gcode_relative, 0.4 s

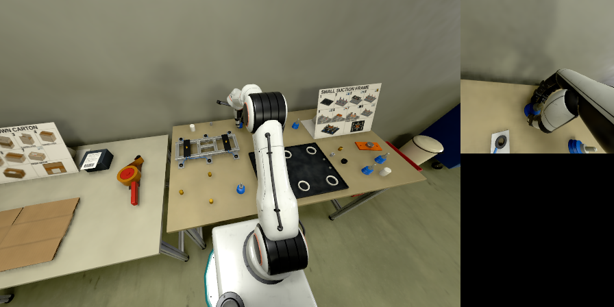R 829 -80 36, 0 0 -100, 83 -56 0, 33, tips 21 37 177, 34 90 178, 9 92 178, -14 57 94, -30 56 85. Base. Camera 18 142 725, 62 -12 -78, -19 -98 0

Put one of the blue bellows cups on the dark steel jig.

G91 G1 X-53.6 Y-9.7 Z25.9 A0.0 B-0.1 C-1.0 S15.2
M100 (thumb) 1.7 20.9 -5.3
M100 (index) -0.7 -4.6 -2.8
M100 (middle) -1.4 -9.9 -4.0
M100 (ring) -0.1 0.1 -4.0
M100 (little) 0.5 0.8 -4.0
